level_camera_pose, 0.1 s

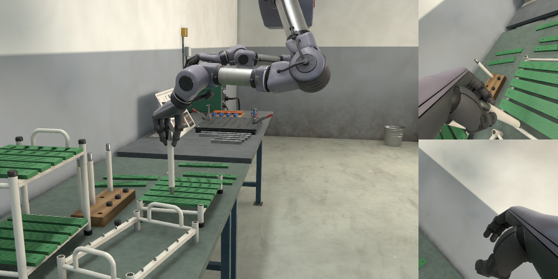R -72 128 1901, -63 78 0, -77 -63 -10, 43, tips 15 18 124, 23 76 125, 5 76 125, -11 40 66, -27 38 59. L -118 289 1302, -3 100 0, 71 2 -70, 11, tips 13 -33 124, 21 -58 125, 5 -59 125, -12 -43 56, -28 -40 51. Base. Camera 556, 0 21 98, 100 0 0
R482532725437578500423437490043t500500500i500500500m500500500r500500500l500500500 L471572576497600500571502430011t500500500i500500500m500500500r500500500l500500500 B500500500

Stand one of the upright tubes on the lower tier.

Ri500501500l500500501 L483575571497600500582502442000t503483495i499508497m500508496l500501501
